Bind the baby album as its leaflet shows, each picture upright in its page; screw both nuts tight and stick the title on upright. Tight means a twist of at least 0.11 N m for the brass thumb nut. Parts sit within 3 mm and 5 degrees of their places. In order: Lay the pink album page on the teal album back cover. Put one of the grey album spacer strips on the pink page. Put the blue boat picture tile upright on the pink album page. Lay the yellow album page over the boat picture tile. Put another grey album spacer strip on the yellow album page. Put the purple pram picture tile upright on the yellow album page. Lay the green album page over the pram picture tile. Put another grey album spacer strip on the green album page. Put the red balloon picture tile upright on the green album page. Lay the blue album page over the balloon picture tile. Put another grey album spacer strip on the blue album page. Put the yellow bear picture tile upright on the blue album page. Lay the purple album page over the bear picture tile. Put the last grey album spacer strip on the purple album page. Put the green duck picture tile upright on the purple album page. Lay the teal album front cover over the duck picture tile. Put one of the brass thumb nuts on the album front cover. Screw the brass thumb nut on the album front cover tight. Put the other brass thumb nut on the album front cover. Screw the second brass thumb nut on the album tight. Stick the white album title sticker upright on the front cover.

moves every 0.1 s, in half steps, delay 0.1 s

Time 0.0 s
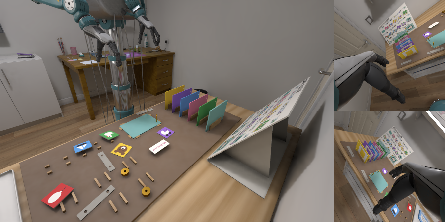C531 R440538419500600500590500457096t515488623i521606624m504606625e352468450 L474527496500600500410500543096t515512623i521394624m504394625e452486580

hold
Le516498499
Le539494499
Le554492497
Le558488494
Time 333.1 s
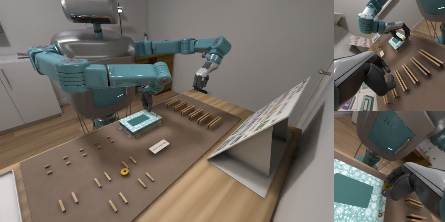C531 R482590411500600499462501592017t515530624i524562625m506561625e432537366 L544570423500600500570500572002t518465606i518441608m506456574e535531502

R500500500500608500500t500509498
R500500500500606500500e430460452
R500500500502596499500
R502500499502584499500e465432489
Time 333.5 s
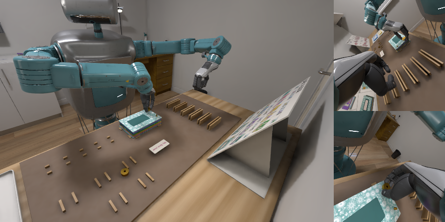C531 R482590411500600499538501592017t515530624i524562625m506561625e417532353 L544570423500600500570500572002t518465606i518441608m506456574e535531502

R502500499502578499500
R500500500500570500500
R500500500500564500500e497450514
R500502500501562502500e499502498
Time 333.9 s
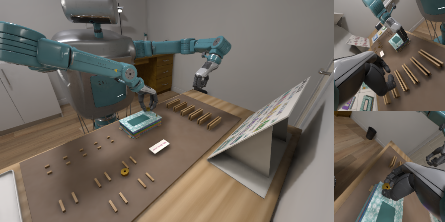C531 R482590411500600499581501559017t514530624i524562625m506561625e412515353 L544570424500600500570500572002t518465606i518441608m506456574e535531502

R499500498502564499500
R500500500500564500500
R503500501500564500500
R502500499500564500500
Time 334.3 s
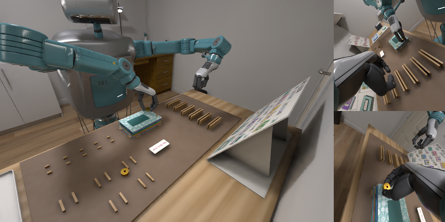C531 R482590411499600500599501517017t514530624i524562625m506562625e413516354 L544570424500600500570500572002t518465606i518441608m506456574e535531502

R502500499499564498500
R500500500499564498500
R500500500500564500500t502508498e543496535
R500500500500562500500t502507498m501497499
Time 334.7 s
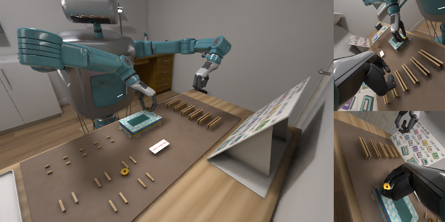C531 R482590411500600500597500476017t514530624i524562625m506561625e420518358 L544570424500600500570500572002t518465606i518441608m506456574e535531502

R500500500500562500500t502506498i500496499
R500500500500562500500t501506498
R501500502500564500500t501507498i499496499m500497499e542502544
R501500502498564501500t501508498e541520538
